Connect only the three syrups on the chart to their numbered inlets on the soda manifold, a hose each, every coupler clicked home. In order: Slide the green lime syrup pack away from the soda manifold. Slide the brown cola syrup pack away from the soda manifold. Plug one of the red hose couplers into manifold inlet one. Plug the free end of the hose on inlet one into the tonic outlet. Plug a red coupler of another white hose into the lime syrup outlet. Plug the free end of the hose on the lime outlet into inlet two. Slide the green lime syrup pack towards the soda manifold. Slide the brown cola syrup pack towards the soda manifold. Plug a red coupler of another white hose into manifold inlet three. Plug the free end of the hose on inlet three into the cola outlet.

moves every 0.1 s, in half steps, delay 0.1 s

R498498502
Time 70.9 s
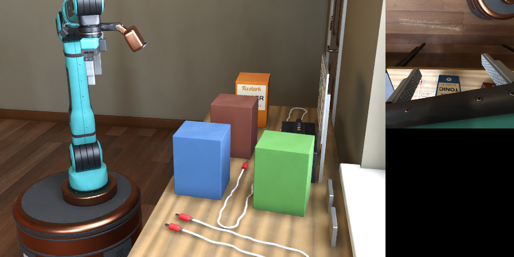C522 R422593590500600500498500600110

E499509
E498533
E496567
E495602
E493628
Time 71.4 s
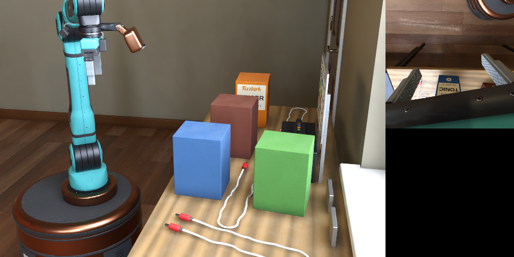C522 R422593590500600500498500600110

E492641
E492639
E493621
E495589
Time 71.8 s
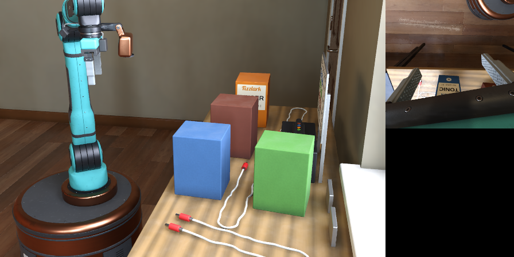C522 R422593590500600500498500600110

hold
hold
hold
hold
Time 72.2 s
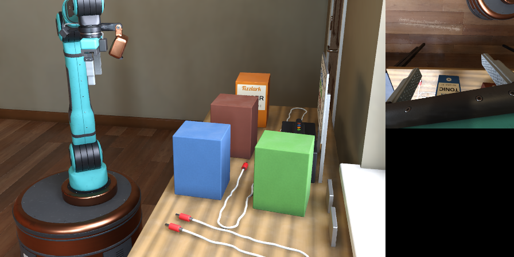C522 R422593590500600500498500600110

hold
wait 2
R520486522500504490500
R543472545500506478500
R573454573499510466500
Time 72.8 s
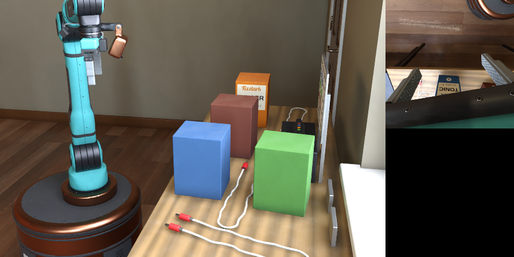C522 R422593590501600500498500600110

R592444590498512456500
R607436601498516450500
R615432605497516446500
R619430608495516444500
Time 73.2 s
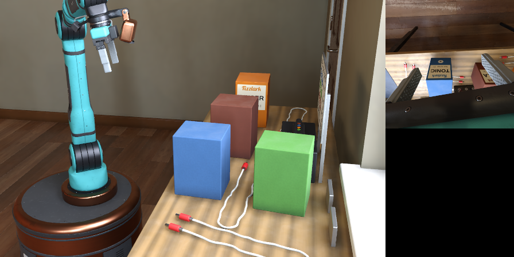C522 R436585603521598499505500600110

R616428608494516444500
R611430606493516446500
R602434599494516448500
R587442586493514454500
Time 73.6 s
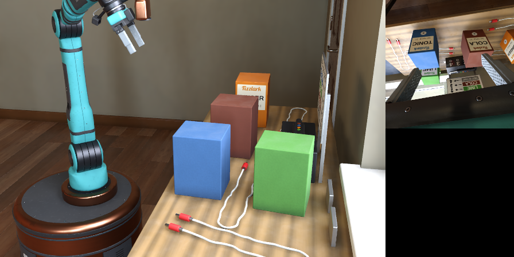C522 R455574620549587492514501599110

R573450573494512463500
R556460557494508471500
R543468542495506477500
R524480525
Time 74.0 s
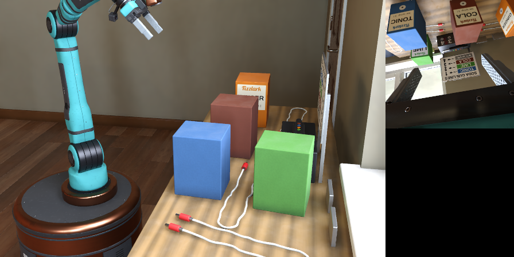C522 R469566633565574485522500598110

R511490514
hold
R499496502500500498500
hold
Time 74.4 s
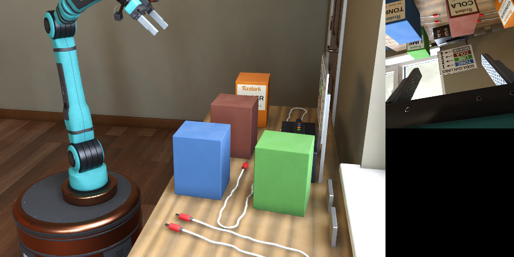C522 R472564636570570483523500597110

hold
B503498500
R498498500 B512494500
B525487500
B539480500
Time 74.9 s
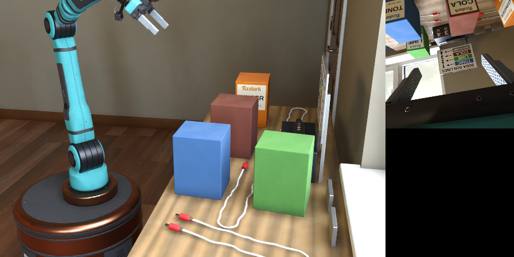C522 R473564635570569483523500597110

B548475500
B554472500
B556471500
B554472500
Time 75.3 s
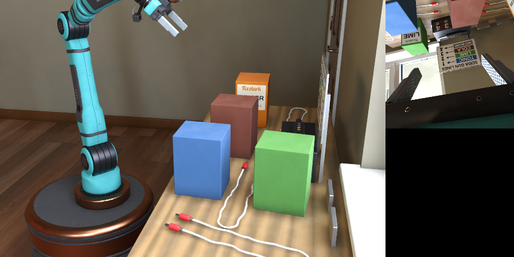C522 R492564626570569483523500597110

B548475500
B539480500
B527487500
B513494500
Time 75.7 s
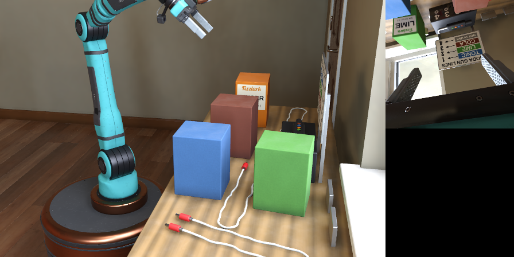C522 R512564616570570483523500597110

hold
hold
hold
hold
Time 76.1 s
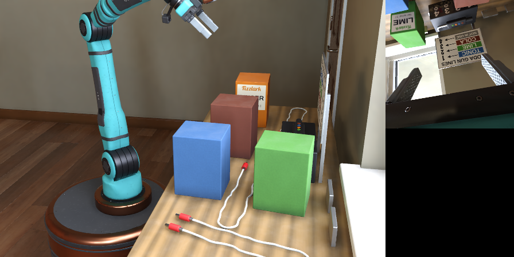C522 R515564615570569483523500597110

hold
hold
R514512490501488506470
R533528476501474514500
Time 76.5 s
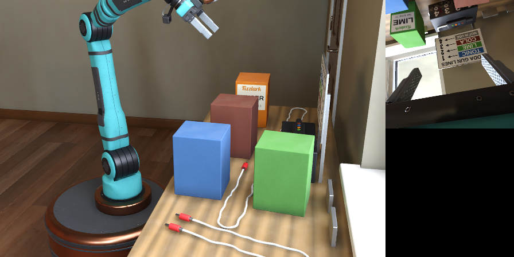C522 R515564615570570483523500597110

R556552457503458524500
R571572442503448530500
R579586436500440532500
R583598432498436534500
